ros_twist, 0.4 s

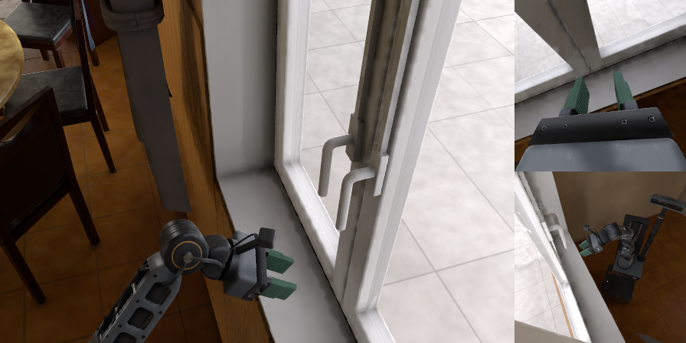R 467 -248 1386, 44 -74 -52, -86 -51 0, 42. Camera -16 -461 2163, 62 34 -70, 47 -88 -1

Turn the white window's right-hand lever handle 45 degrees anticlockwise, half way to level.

twist: {linear: {x: -0.001, y: 0.000, z: 0.099}, angular: {x: 0.00, y: 0.00, z: 0.00}}
gripper: {position: 0.042}
